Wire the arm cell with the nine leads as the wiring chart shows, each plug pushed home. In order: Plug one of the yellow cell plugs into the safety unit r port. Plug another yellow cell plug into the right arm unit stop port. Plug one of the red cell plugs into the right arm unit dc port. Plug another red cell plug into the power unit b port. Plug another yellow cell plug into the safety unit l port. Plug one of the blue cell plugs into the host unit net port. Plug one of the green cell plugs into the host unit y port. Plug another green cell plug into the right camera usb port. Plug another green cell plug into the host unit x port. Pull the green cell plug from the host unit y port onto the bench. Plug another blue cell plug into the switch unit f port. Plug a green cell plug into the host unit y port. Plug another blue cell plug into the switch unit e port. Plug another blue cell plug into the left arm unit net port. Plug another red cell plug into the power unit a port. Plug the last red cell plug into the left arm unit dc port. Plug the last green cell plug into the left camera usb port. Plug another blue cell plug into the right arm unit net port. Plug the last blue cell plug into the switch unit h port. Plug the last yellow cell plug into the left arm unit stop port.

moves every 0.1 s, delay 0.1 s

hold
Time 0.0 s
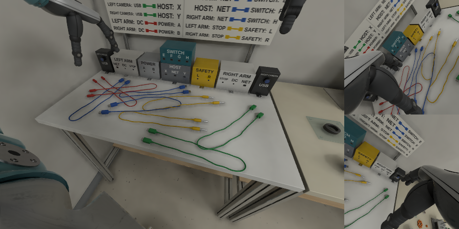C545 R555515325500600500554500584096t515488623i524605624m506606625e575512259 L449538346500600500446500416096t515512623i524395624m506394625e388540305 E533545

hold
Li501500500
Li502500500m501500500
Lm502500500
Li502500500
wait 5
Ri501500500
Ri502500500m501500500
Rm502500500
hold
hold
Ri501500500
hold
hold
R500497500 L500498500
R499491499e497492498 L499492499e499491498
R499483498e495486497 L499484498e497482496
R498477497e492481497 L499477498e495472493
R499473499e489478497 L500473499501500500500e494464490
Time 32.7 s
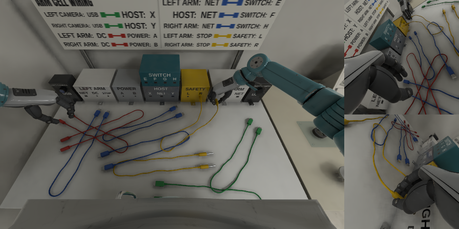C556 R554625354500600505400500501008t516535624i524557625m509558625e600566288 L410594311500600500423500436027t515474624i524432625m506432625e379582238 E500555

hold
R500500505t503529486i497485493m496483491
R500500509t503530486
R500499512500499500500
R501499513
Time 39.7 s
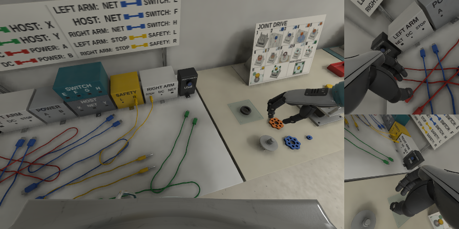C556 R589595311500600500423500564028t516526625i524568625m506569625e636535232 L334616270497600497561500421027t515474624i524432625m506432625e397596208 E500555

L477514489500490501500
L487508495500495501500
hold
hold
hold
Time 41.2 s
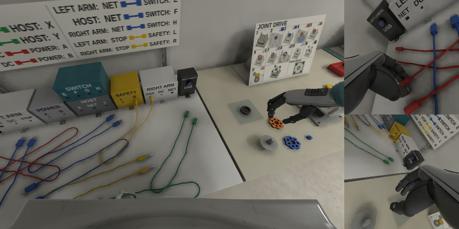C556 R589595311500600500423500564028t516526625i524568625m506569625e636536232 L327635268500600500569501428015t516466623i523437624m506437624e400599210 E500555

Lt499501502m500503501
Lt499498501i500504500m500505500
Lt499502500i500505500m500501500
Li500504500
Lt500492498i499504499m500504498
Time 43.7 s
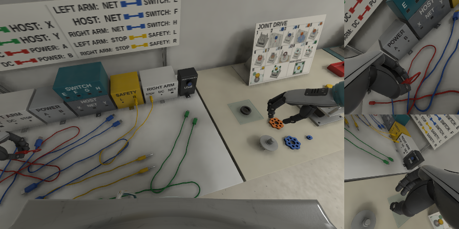C556 R589595311500600500423500564028t516526625i524568625m506569625e636535232 L373615290499600500522500402008t516464624i523441625m506441625e403600208 E500555

L542500521500517500500
L542500521500517499500e499503514
L542500521501517499500e498503517
L542500521501517500500e497503518
L542500521500517500500
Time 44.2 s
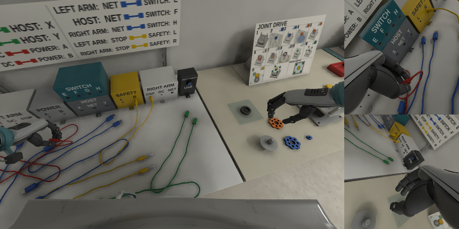C556 R589595311500600500423500564028t516526625i524568625m506569625e636535232 L396615301498600500490500400008t516464624i523441625m506441625e402601215 E500555

L542499521500517500500
L542500520501517500500
L542500520501517499500
L542499520500517499500
L542499520500517500500e504502533
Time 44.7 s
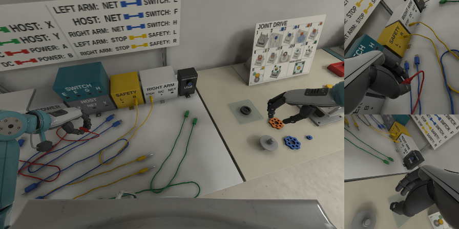C556 R589595311500600500423500564028t516526625i524568625m506569625e636535232 L421615313498600501457500410008t516464624i523441625m506441625e399602231 E500555

L541500520501517500500e508503533
L542499520501517499500e510502533
L543499520501517499500e512501535
L543499520501516500500e515500535
L542500520501515500500e518499534
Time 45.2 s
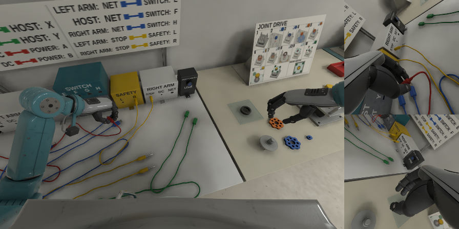C556 R589595311500600500423500564028t516526625i524568625m506569625e636535232 L441615323498600502433500426008t516464624i523441625m506441625e403602246 E500555

L541500520500515500500
L542500520500515500500
L542499521501514499500
L542499521501513499500
L542499520501513500500
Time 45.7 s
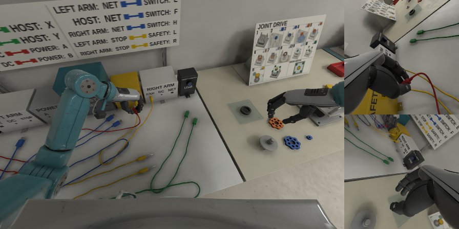C556 R589595311500600500423500564028t516526625i524568625m506569625e636536232 L464615334498600503416500446008t515464624i523441625m506441625e414601264 E500555

L542500520501512500500
L541501522501511499500
L539504524501511499500e519481529
L534509526501510500500e510475530
L523515526501507500500t501480492m500509496e505476525
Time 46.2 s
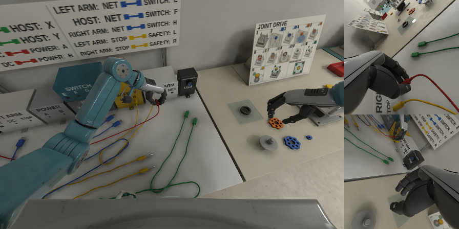C556 R589595311500600500423500564028t516526625i524568625m506569625e636536232 L487617347499600504405500468008t515464624i523441625m506441625e428591284 E500555

L512519524501504499500e507484517
L503518519500502499500
L499514513
L499507506
L499502502501500500500
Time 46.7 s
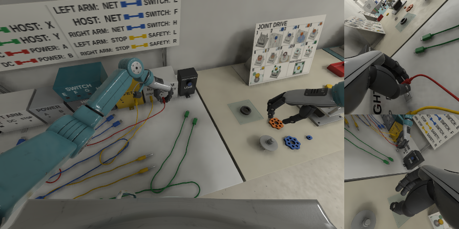C556 R589595311500600500423500564028t516526625i524568625m506569625e636536232 L490624356499600504404501472008t515464624i523442625m506441625e431586289 E500555

hold
hold
hold
hold
hold
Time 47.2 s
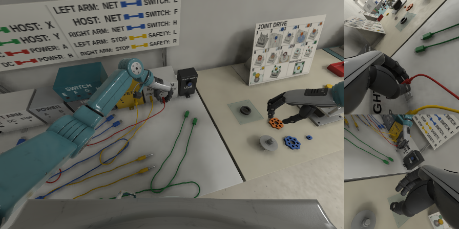C556 R589595311500600500423500564028t516526625i524568625m506569625e636536232 L490624356499600505404501472008t515464624i523442625m507441625e431586289 E500555

L498501504
L497502508
L498501509
L499500507
L499499506
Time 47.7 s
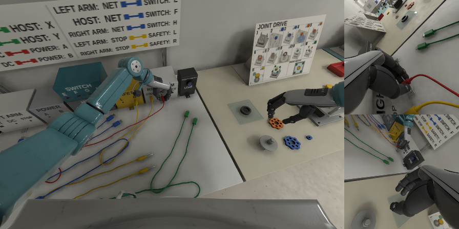C556 R589595311500600500423500564028t516526625i524568625m506569625e636536232 L489625359499600504404501472008t515464624i523442625m507441625e432584291 E500555

L499499505
L499500504
hold
hold
hold
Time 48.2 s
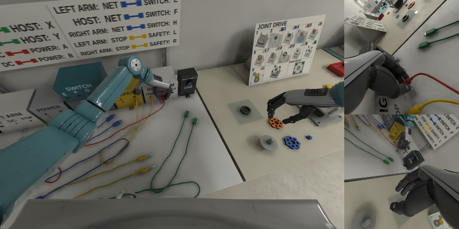C556 R589595311500600500423500564028t516526625i524568625m506569625e636536232 L489625360500600504404501472008t516464624i523442625m507441625e433583292 E500555

hold
hold
L499500503t502476490i498512495m499510495
L499500504t501480492i498510496m499508496
L499500502t500493498i499503499m500503499
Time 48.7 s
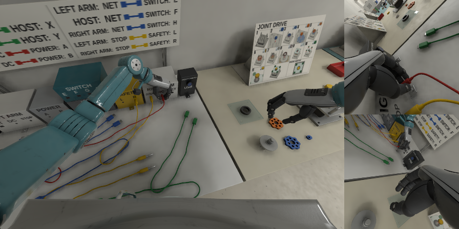C556 R589595311500600500423500564028t516526625i524568625m506569625e636536232 L489625361499600504404501472008t516464624i524442625m506441625e433583292 E500555

L499500499t500501500i500499500m500499500
L499501499t500502500i500499500m500498500
L500503500500501500500t500502500i500498500m500498500
L501504500t500502500i500498500m500498500
L501504500501501501500t499501500i500503500m500502500
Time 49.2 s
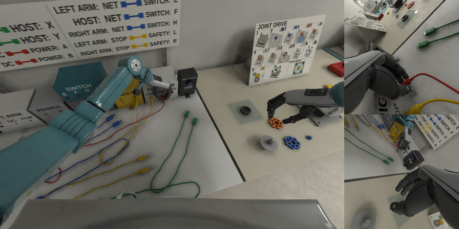C556 R589595311500600500423500564028t516526625i524568625m506569625e636536232 L489626360500600505404501473013t516467624i523439625m506439625e433583292 E500555

Li500505500m500504500
hold
Li500505500m500505500
Lt500495499i500502499m500502499
L500499502t502484495i499507497m499506497
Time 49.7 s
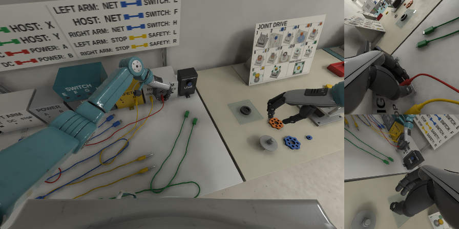C556 R589595311500600500423500564028t516526625i524568625m506569625e636536232 L489626360499600506404500474011t515469624i524443626m507442626e434583291 E500555

L499498503t503473490i498511495m499510494
Lt503471488i497513495m499512494
Li497514494m499513493
hold
Li497515494
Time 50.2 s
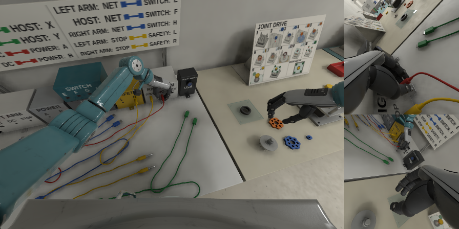C556 R589595311500600500423500564028t516526625i524568625m506569625e636536232 L489626361499600505404500474007t516466624i524444625m506443625e434583292 E500555

Lt503471487i496516493m499514493
L498498504500501500500t503469486m499515492
L497497506500502500500
L496497509i497517492
L496498510
L495498511502501500500
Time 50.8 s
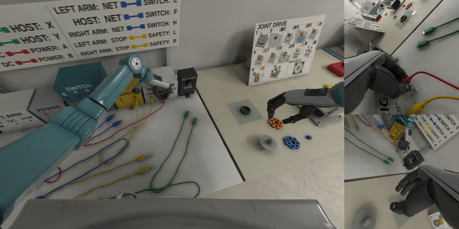C556 R589595311500600500423500564028t516526625i524568625m506569625e636536233 L489626362499600504403500476007t517465624i522443625m506443625e435581293 E500555

L494498510501502500500
L494497509501503500500
L495497508502504500500t499471486i499519492
L495497508t501470485i499518492
hold
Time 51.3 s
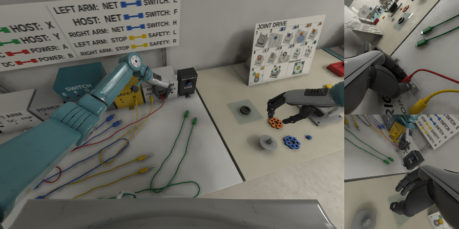C555 R589595311500600500423500564028t516526625i524568625m506569625e636536233 L488626363500600504402500482006t519464623i523442626m506443625e436579295 E500555

hold
hold
L498499501
L501500496
L501500496
Lt500478490i499514494m499512494
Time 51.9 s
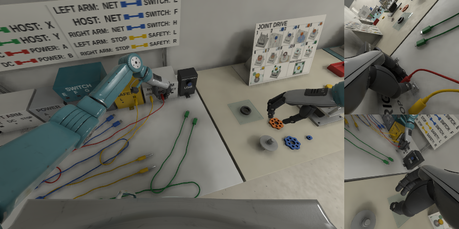C556 R589595311500600500423500564028t516526625i524568625m506569625e636536232 L488626362499600506402500481006t518463623i522442625m506442625e435580293 E500555

L500499499t500492497i500505498m500504498
L500498499t501500500i500499500m500499500
L499488495t501501500i499498500
L497478489t501501500i499498500m500499500
L484474480500496500500t501502500i499499500m500499500
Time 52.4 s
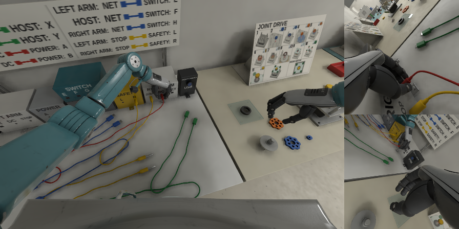C556 R589595311500600500423500564028t516526625i524568625m506569625e636536232 L488623361499600506402500481010t519465623i522439626m506440625e434580293 E500555

L470478472499492500500t499506500i500495500m500494500
L456486467499488500500t498508501i501493500m500492500
L447493464499485500500t497507501
L443498463499482500500t497505501i501496500
L443500463499480499500i501498500
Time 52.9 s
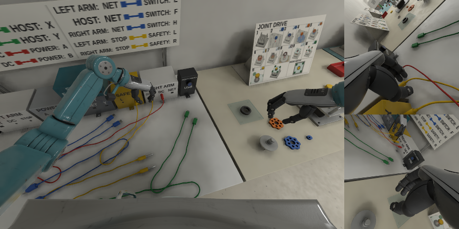C556 R589595311500600500423500564028t516526625i524568625m506569625e636536232 L468614345498600506407500462025t517473624i523433625m506433625e413589281 E500555

L444500464499478500500m500499500
L444499464499477500500
L444499464499476500500
L444499463499475500500e466490440
L443499465500474500500e473488439
